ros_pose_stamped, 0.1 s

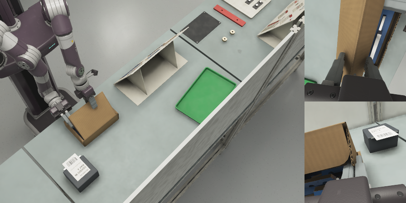R 474 -104 100, 98 -10 -17, -11 -99 -5, 6. L 477 21 156, 31 -1 -95, -95 4 -31, 43. Base. Camera 1191 -382 1578, -31 38 -87, 73 69 4
right_pose: {position: {x: 0.4735, y: -0.1042, z: 0.0999}, orientation: {x: 0.762, y: -0.056, z: 0.645, w: 0.016}}
right_gripper: {position: 0.0063}
left_pose: {position: {x: 0.4773, y: 0.0211, z: 0.1556}, orientation: {x: -0.684, y: 0.713, z: -0.113, w: 0.110}}
left_gripper: {position: 0.0433}
base: {forward: 0.0000, left: 0.0000, turn_left: 0.000}

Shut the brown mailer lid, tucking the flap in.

right_pose: {position: {x: 0.4725, y: -0.1037, z: 0.0999}, orientation: {x: 0.762, y: -0.056, z: 0.645, w: 0.016}}
right_gripper: {position: 0.0223}
left_pose: {position: {x: 0.4800, y: 0.0207, z: 0.1568}, orientation: {x: -0.687, y: 0.710, z: -0.108, w: 0.110}}
left_gripper: {position: 0.0333}
